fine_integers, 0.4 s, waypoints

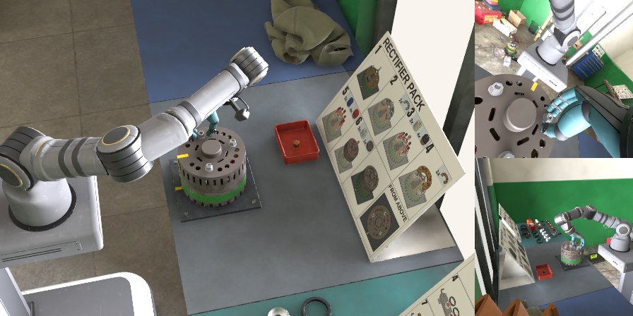R 433 46 133, 0 0 -100, -96 26 0, 21, tips 13 23 104, 20 56 105, 5 56 105. Base. Camera 315 -1001 1279, 12 64 -76, 98 -21 -2
43343,4633,13267,19050,-24972,20,2102,1253,2252,10422,1978,5606,10527,547,5622,10501,0,0,0

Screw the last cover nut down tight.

43346,4632,13276,19041,-24984,21,1213,1253,2652,10423,1978,5106,10527,547,5122,10501,1,-18,-5
